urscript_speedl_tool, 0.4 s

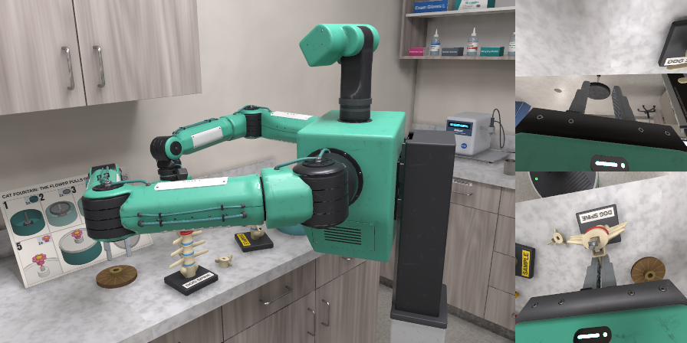R -246 487 1192, 10 99 -10, -73 0 -69, 4. L -377 524 1046, 20 89 -41, 90 0 43, 38. Base. Camera 679, -1 28 96, 100 3 0

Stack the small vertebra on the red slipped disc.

speedl(in_tool([-0.002, 0.000, 0.014, 0.00, 0.00, 0.00]), a=5) # right
rq_move(255) # right
speedl(in_tool([0.000, 0.000, 0.000, 0.00, 0.00, 0.00]), a=5) # left
rq_move(168) # left
set_base([0.000, 0.000, 0.000])
